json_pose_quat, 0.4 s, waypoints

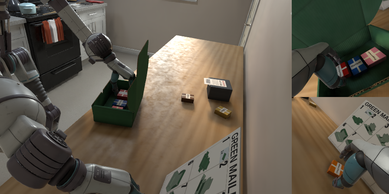R 929 -513 894, 6 5 -100, 88 46 8, 78, tips 21 9 153, 30 107 155, 5 107 155. L 691 2 895, 3 0 -100, -98 -21 -3, 45, tips 21 -23 153, 29 -88 154, 5 -88 154. Base. Camera 1086 -781 1416, -29 80 -52, 92 38 7
{"right": {"position": [0.929, -0.513, 0.894], "rotation": [0.014, 0.517, 0.855, 0.036], "gripper": 0.078, "thumb": [0.021, 0.009, 0.153], "index": [0.030, 0.107, 0.155], "middle": [0.005, 0.107, 0.155]}, "left": {"position": [0.691, 0.002, 0.895], "rotation": [0.012, -0.777, 0.630, -0.011], "gripper": 0.045, "thumb": [0.021, -0.023, 0.153], "index": [0.029, -0.088, 0.154], "middle": [0.005, -0.088, 0.154]}, "base": [0.000, 0.000, 0.000]}

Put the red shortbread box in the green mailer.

{"right": {"position": [0.933, -0.514, 0.876], "rotation": [0.019, 0.518, 0.855, 0.032], "gripper": 0.079, "middle": [0.005, 0.108, 0.155]}, "left": {"position": [0.690, 0.001, 0.878], "rotation": [0.012, -0.775, 0.631, -0.015], "gripper": 0.030, "thumb": [0.022, -0.038, 0.151], "index": [0.029, -0.078, 0.152], "middle": [0.006, -0.083, 0.152]}}
